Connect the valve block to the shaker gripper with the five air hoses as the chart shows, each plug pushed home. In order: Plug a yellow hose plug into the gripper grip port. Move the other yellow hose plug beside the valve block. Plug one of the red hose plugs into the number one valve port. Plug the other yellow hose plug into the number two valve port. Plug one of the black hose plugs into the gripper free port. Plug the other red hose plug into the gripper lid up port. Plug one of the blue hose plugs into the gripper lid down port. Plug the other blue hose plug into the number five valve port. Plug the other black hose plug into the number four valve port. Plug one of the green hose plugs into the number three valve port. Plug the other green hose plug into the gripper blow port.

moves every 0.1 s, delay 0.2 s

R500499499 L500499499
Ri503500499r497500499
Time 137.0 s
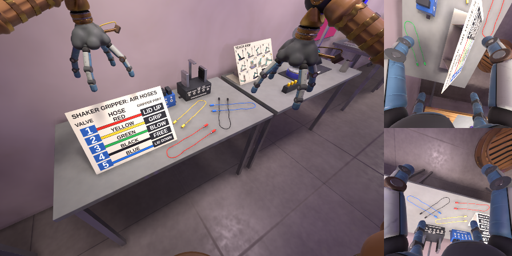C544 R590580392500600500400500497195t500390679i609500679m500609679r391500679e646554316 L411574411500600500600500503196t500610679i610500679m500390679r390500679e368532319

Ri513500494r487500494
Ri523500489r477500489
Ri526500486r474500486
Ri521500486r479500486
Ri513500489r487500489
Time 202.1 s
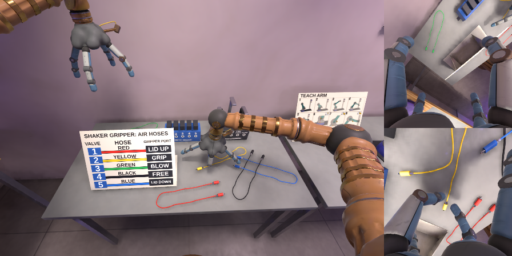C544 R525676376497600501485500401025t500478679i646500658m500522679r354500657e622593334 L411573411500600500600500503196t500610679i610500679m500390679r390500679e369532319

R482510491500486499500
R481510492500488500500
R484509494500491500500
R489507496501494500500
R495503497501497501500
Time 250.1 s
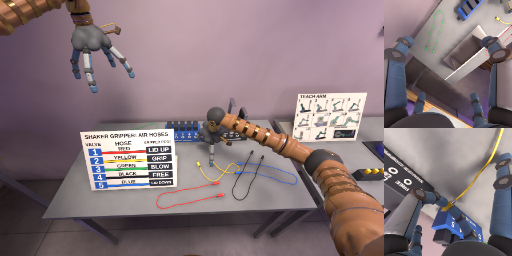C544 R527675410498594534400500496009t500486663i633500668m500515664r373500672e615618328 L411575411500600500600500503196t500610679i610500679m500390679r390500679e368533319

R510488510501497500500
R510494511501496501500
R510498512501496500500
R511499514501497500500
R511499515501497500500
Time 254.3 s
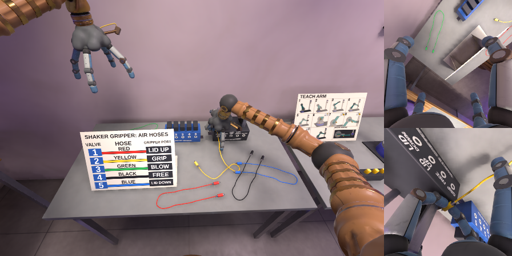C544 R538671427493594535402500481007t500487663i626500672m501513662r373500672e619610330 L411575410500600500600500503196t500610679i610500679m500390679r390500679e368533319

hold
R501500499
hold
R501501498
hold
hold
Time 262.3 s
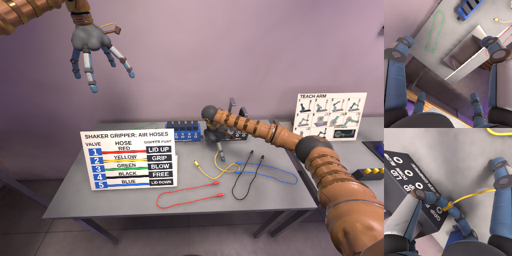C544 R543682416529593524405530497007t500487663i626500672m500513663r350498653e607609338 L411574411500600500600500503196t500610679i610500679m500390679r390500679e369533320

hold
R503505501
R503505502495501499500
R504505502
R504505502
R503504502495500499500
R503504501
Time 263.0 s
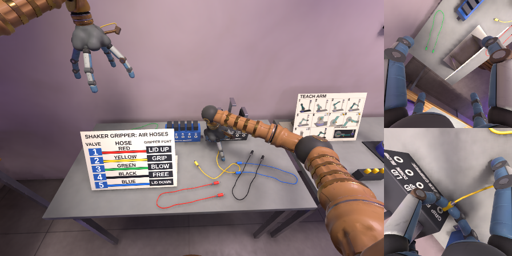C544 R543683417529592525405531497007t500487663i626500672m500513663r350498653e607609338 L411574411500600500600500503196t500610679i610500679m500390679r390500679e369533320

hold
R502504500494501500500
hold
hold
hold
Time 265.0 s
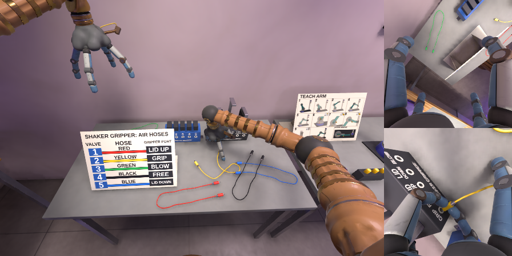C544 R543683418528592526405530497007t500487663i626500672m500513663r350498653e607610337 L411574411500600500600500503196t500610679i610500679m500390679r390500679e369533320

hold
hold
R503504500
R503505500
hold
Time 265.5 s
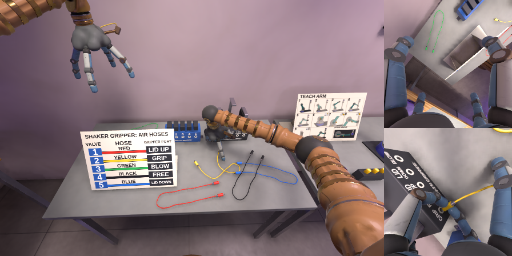C544 R543683418528592526405530497007t500487663i626500672m500513663r350498653e607610337 L411574411500600500600500503196t500610679i610500679m500390679r390500679e369533320

R503506500
hold
R503505501
hold
R503504501
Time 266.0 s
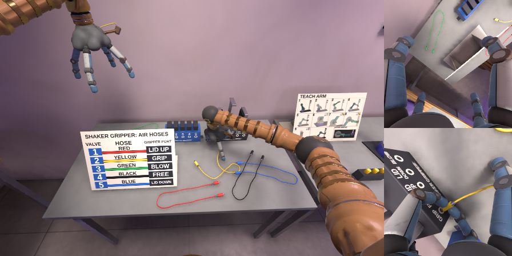C544 R544683418528592526405530497007t500487663i626500672m500513663r350498653e608610337 L411574411500600500600500503196t500610679i610500679m500390679r390500679e369533320

R503504502
R503504502
R503504502
R503505502t500503497m499497498
hold
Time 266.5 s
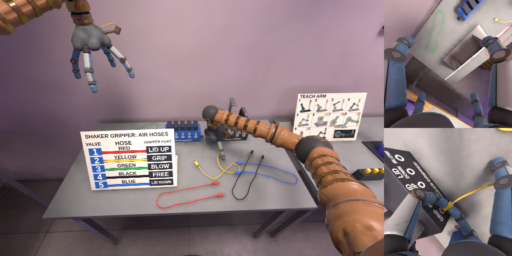C544 R544683419528592526405530497007t500487663i626500672m501513662r350498653e607610338 L411574411500600500600500503196t500610679i610500679m500390679r390500679e369533320

hold
hold
hold
hold
hold
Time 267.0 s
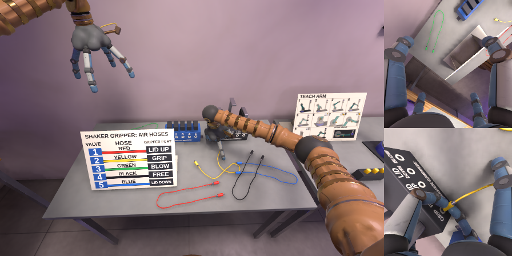C544 R544683419528592526405530497007t500487662i626500672m501514663r350498653e607610338 L411574411500600500600500503196t500610679i610500679m500390679r390500679e369533320

hold
hold
Rt500502499m497496498
hold
hold
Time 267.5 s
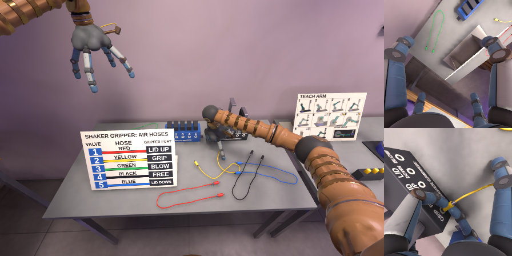C544 R544683419528592526405530497007t500487662i626500672m501514663r350498653e607610338 L411574411500600500600500503196t500610679i610500679m500390679r390500679e369533320

hold
hold
hold
hold
hold
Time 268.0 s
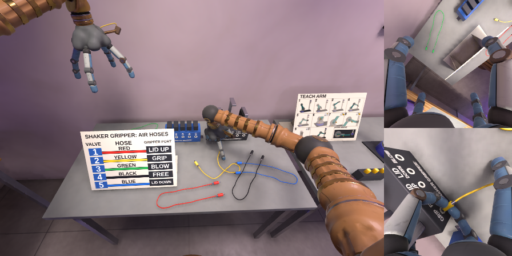C544 R544683419528592526405530497007t500487662i626500672m500514663r350498653e607610338 L411574411500600500600500503196t500610679i610500679m500390679r390500679e369533320

hold
hold
hold
hold
hold
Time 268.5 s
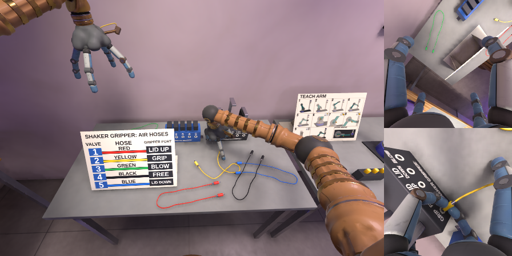C544 R544683419528592526405530497007t500487662i626500672m500514663r350498653e607610338 L411574411500600500600500503196t500610679i610500679m500390679r390500679e369533320

hold
R503504501
R503504502
R503505503
R503505503
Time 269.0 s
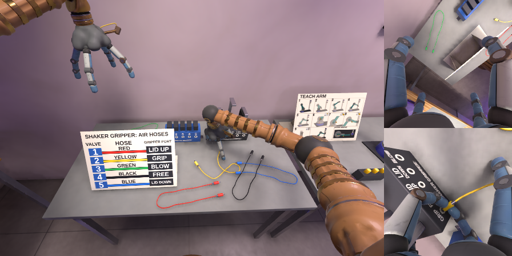C544 R544683419528592526405530497007t500487662i626500672m500514663r350498653e607610338 L411574411500600500600500503196t500610679i610500679m500390679r390500679e369533320

Rm499495497
R502505502
hold
hold
hold
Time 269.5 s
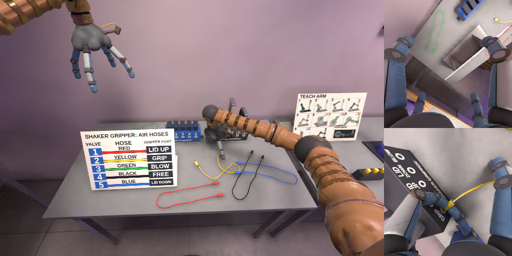C544 R544683420528592526405530497006t500488662i626500672m500513663r350498653e607609338 L411574411500600500600500503196t500610679i610500679m500390679r390500679e369533320

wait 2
Rt500503498m499492494
Rt500506496i498500501m499489491
Ri494500503m499488490
Ri493500504m499487490
Rt500506496i493500503
Ri495500502
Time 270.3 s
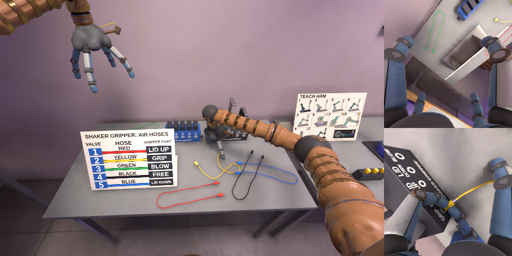C544 R544683420528592526405530497006t500488662i624500673m500513663r350498653e606610338 L411574411500600500600500503196t500610679i610500679m500390679r390500679e369533320

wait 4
Ri498500501
hold
hold
R503504502
hold
Re488494508
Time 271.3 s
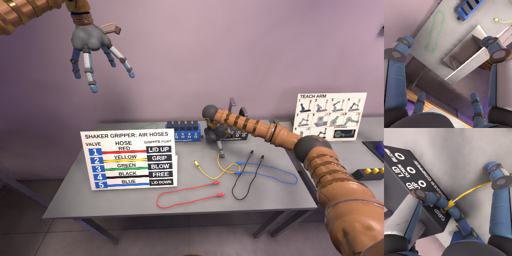C544 R544683420528592526405530497006t500488662i616500676m500513663r350498653e606610338 L411574411500600500600500503196t500610679i610500679m500390679r390500679e369533320

R503505502
R503505503
hold
R502504503
Rt500505497m498486489
hold
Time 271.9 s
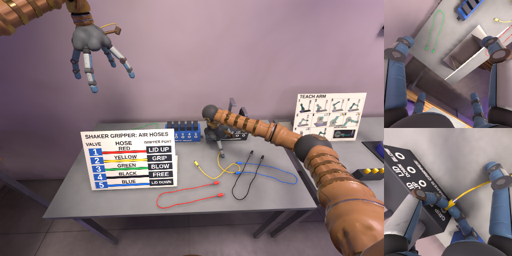C544 R544683421528592526405530497005t500488662i616500677m501513663r350498653e606609339 L411575411500600500600500503196t500610679i610500679m500390679r390500679e369533320

hold
hold
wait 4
R503502502
R503501501
R503501501m496486488
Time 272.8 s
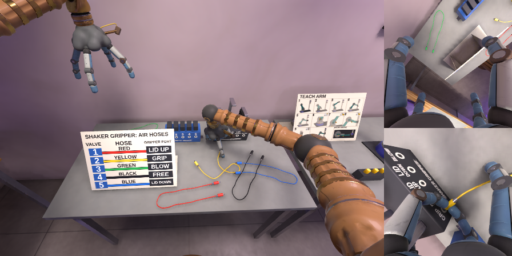C544 R544683421528592526405530497005t500488662i615500677m501513663r350498653e606609339 L411575411500600500600500503196t500610679i610500679m500390679r390500679e369533320

R502500501
hold
R502502500
hold
R502501500
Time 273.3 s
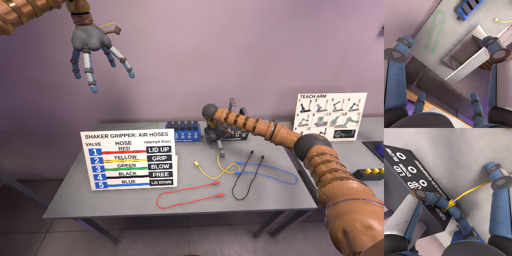C544 R544683420529593525405530497006t500488662i615500677m501513663r350498653e606608338 L411575411500600500600500503196t500610679i610500679m500390679r390500679e369533320

R501500500
R501500501
hold
hold
R501502500
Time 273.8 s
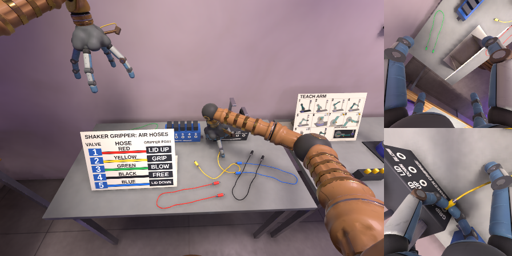C544 R543682420529593524405530497006t500488662i615500677m501513663r350498653e606608339 L411575411500600500600500503196t500610679i610500679m500390679r390500679e369533319

R502503500
R502503499
R503503498t501505497m496485487r509502508
R502501499
R501500500
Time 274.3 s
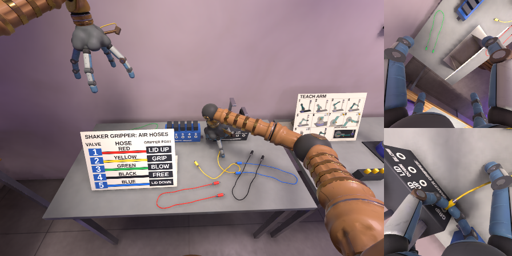C544 R544683420529593525405530497006t500488662i615500677m501513663r350498653e606608338 L411575411500600500600500503196t500610679i610500679m500390679r390500679e369533319

hold
R502500501
R502500502
R502501501
R503503500
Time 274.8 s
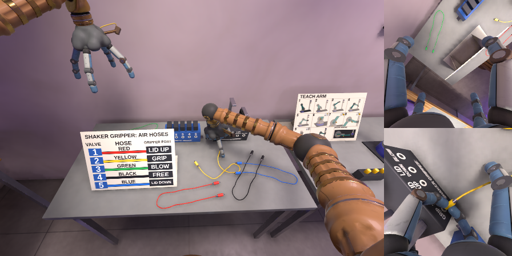C544 R543682420529593524405530497006t500488662i615500677m501513663r350498653e606608339 L411575411500600500600500503196t500610679i610500679m500390679r390500679e369533319

R503504499
R502502499
R501500500t501504497m496484486
R501500501
R501500502
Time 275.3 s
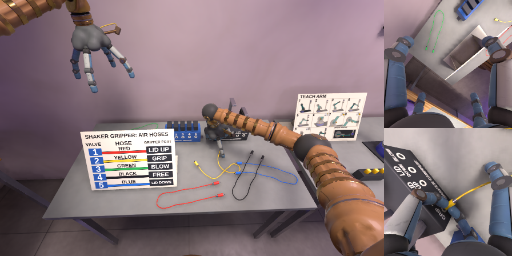C544 R544683420529593524405530497006t500488662i615500677m500513663r350498653e606608338 L411575411500600500600500503196t500610679i610500679m500390679r390500679e369533319

hold
R502501501
R501502500
R501501500
hold
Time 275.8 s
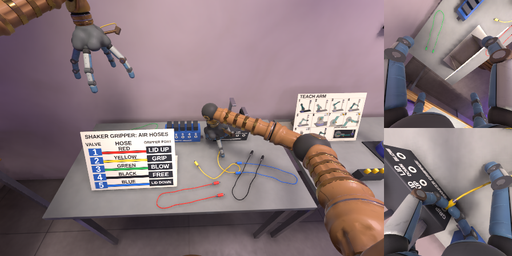C544 R543682420529593524405530497006t500488663i615500677m500513663r350498654e606608339 L411575411500600500600500503196t500610679i610500679m500390679r390500679e369533320

R501500501
R501500502
R501500502
R500501500
R501501500
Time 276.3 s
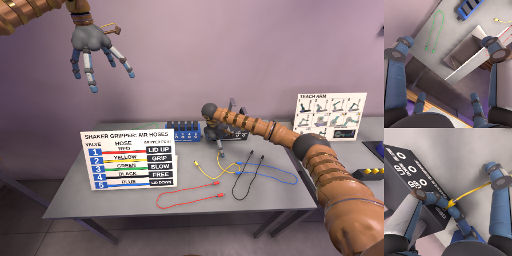C544 R543682420529593524405530497006t500487663i615500677m500513663r351497654e605608339 L411575411500600500600500503196t500610679i610500679m500390679r390500679e369533320

hold
R502500501
hold
R502500502
hold
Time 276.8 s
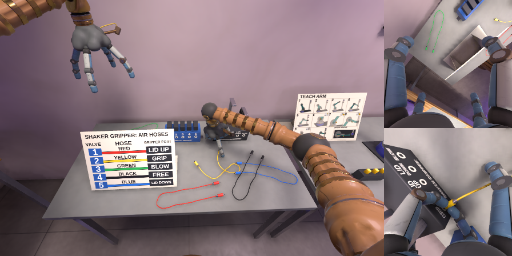C544 R543682420529593524405530497006t500487663i615500677m499513663r351497654e605608339 L411575411500600500600500503196t500610679i610500679m500390679r390500679e369533319

R502500500
hold
hold
R501500501
R501500502
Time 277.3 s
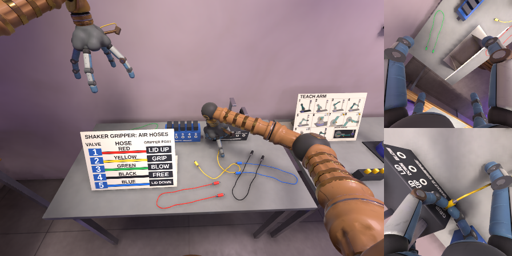C544 R543682420529593524405530497006t500487663i615500677m499513663r352497655e605608339 L411575411500600500600500503196t500610679i610500679m500390679r390500679e369533319

R501500502496500499500
R503502502495500499500
R503504502
R503504500
R502501500
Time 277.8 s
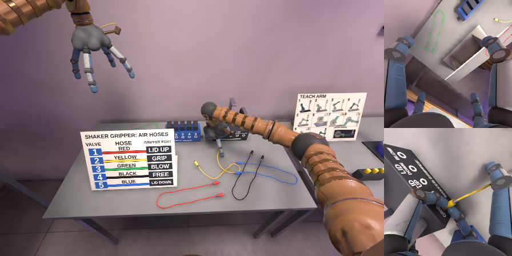C544 R543682421529593523405530497006t500487663i615500677m499513663r352497655e604608340 L411575411500600500600500503196t500610679i610500679m500390679r390500679e369533320

R502500500t501506496m499485487r509503508
R502500501
R502500502
R501500502
R502500501
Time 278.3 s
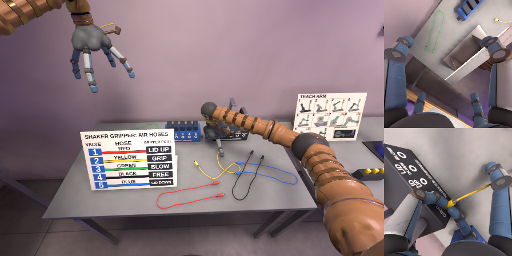C544 R543682420529593523405530497006t500487663i615500677m500513663r352497655e604608339 L411575411500600500600500503196t500610679i610500679m500390679r390500679e369533319

R502501499
R502501500
Rm499486489
hold
hold
